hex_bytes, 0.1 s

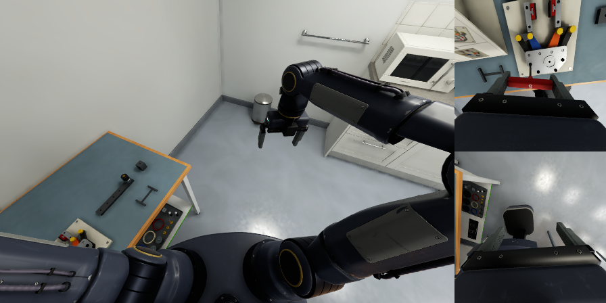R 173 404 362, 0 100 0, 100 0 8, 110. L -602 636 16, 0 100 -1, 62 1 78, 83. Base. Camera 775, 0 78 63, 100 0 0

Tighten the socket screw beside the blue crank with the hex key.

8008008008008008000008008008007F6807ACD554800800800
